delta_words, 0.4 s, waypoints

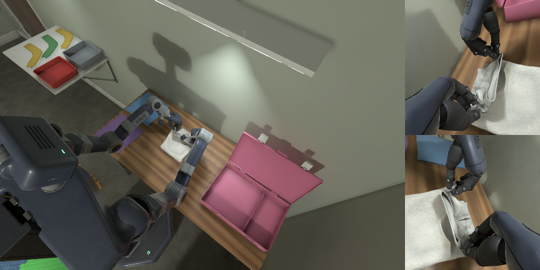R 5 1075 558, -10 99 -14, -16 12 98, 0, tips 14 41 125, 22 52 126, 3 51 123, -13 47 122, -28 49 109. L -116 1074 646, -10 99 -14, -98 -12 -15, 0, tips 16 -43 124, 22 -59 125, 4 -57 126, -13 -52 121, -27 -53 109. Base. Camera 1161, 5 87 49, 100 -6 0

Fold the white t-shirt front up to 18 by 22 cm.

R left 25 up 25 near 33 tipaway 0t506536481i497477489m501494497r500500500l500500500 L left 26 up 25 near 33 tipaway 0t504466481i498518493m501511494r500500500l500500500 B500500500
